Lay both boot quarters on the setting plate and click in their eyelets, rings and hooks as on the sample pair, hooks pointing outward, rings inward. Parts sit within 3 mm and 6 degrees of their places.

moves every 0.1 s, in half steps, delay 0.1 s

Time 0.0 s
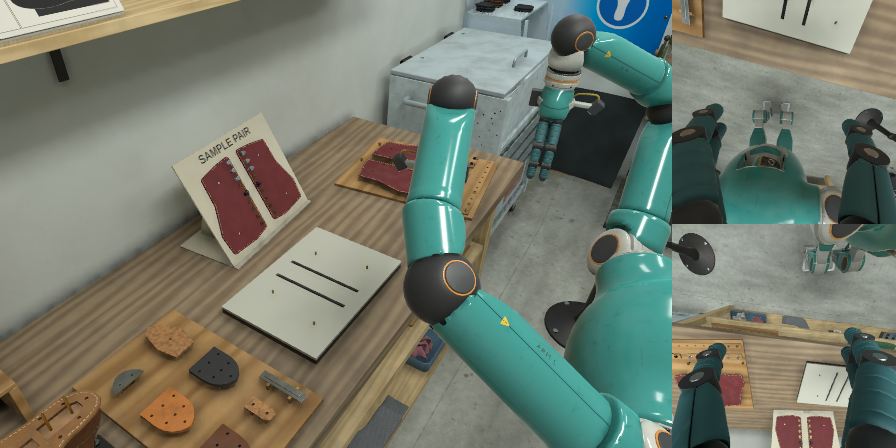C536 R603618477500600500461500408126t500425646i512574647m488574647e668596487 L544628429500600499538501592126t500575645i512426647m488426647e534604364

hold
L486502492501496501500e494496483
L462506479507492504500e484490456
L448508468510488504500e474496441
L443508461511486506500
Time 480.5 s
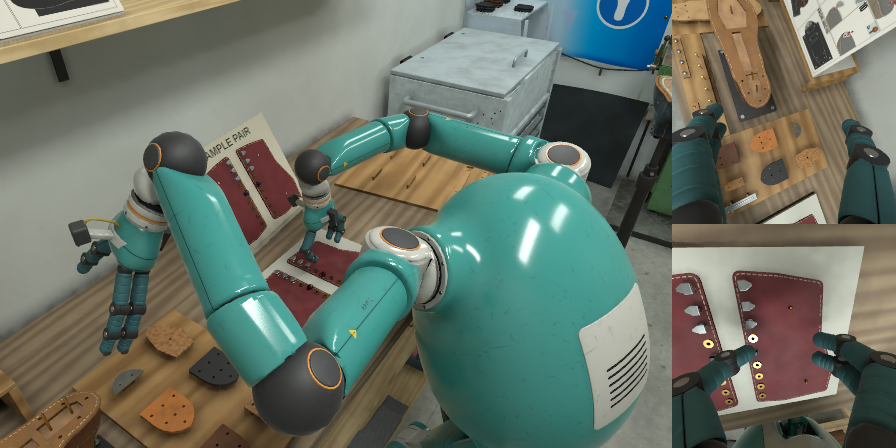C536 R493679477508599513554485583059t500461638i512537638m488537638e546622518 L421619372446582481444482580126t500575645i512426647m488426647e492607329

R503474503495500504500t500485507i500512507m500512507
R507458508493500505500t500482506i500518507m500518507e518468521
R514446514491500505500t500486502i500515503m500515503e525460529
R521440522489500506500e532466537
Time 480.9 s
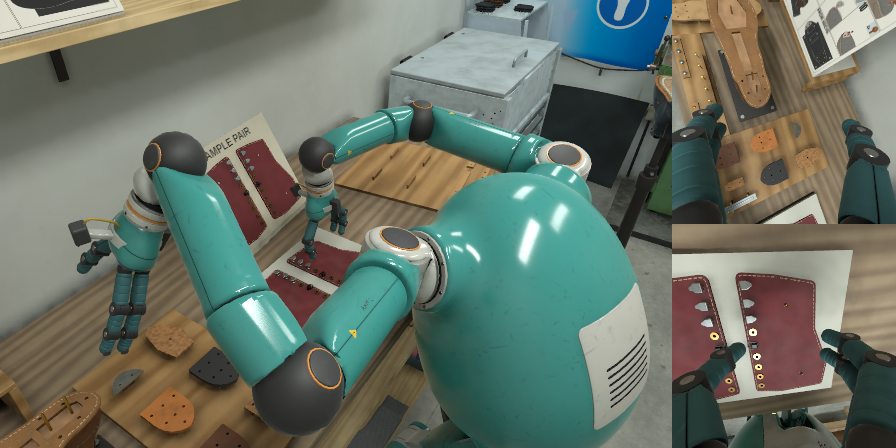C536 R495672478505599509554489583089t500445645i512552646m488552646e548619520 L421619372446582481444481581126t500575645i512426647m488426647e492607329

R526440527489500506500
R529446528491500505500
R529456528493500505500
R523468524494500502500
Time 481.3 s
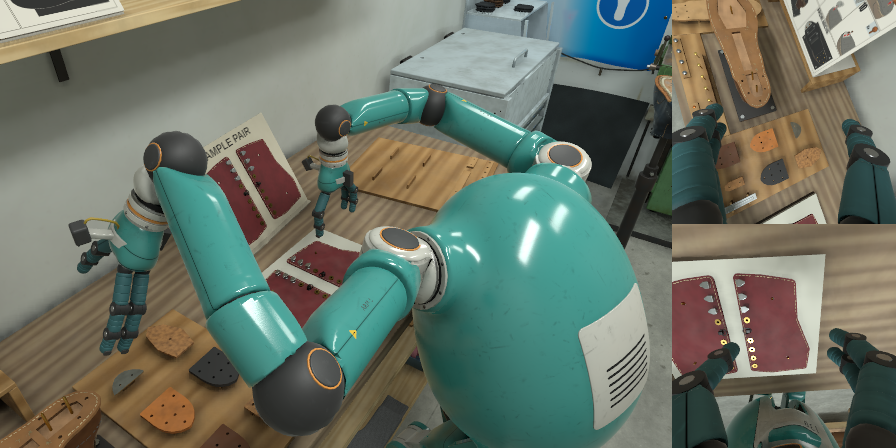C536 R501659484500600502555499584099t500441646i512557647m488557647e558612531 L421619372446582481444481581126t500575645i512426647m488426647e492607329

R514482516496500501500
R507492508
hold
hold
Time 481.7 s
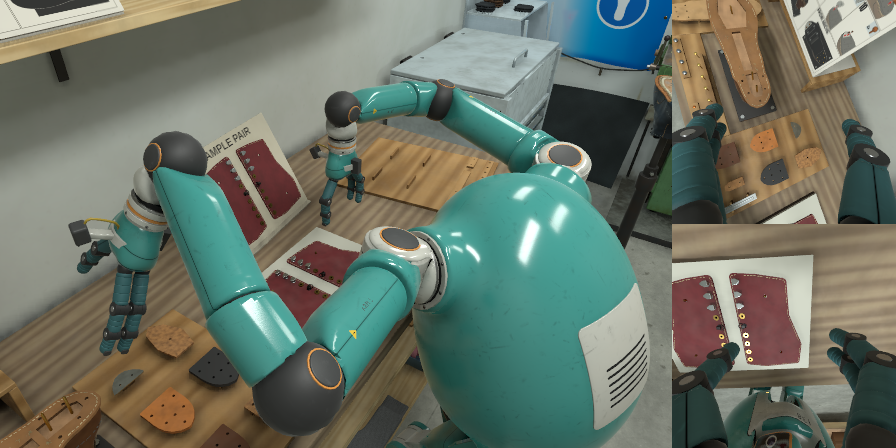C536 R503656487499600500555501584099t500441646i512557647m488557647e560611533 L421619372446582481444481580126t500575645i512426647m488426647e492607329

hold
R500500500
hold
hold
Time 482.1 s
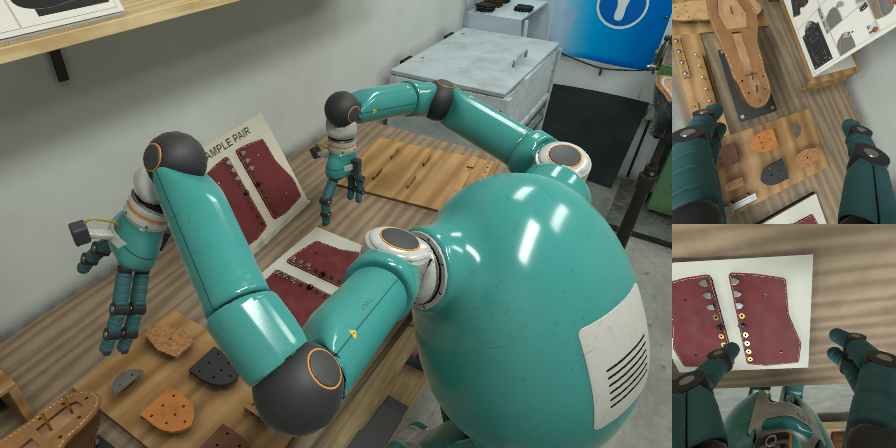C536 R503656487499600500555500584099t500441646i512557647m488557647e560611533 L421619372446582481444481580126t500575645i512426647m488426647e492607329

hold
hold
hold
hold
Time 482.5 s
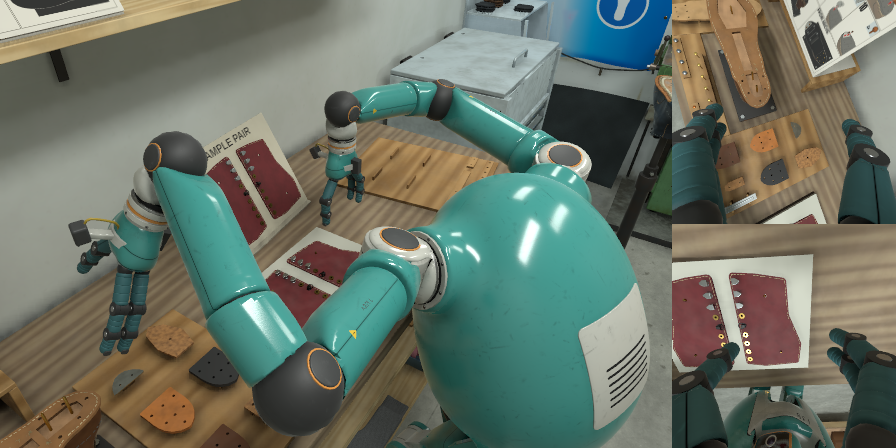C536 R503656487499600500555500584099t500441646i512557647m488557647e560611533 L421619372446582481444482580126t500575645i512426647m488426647e492607329

done
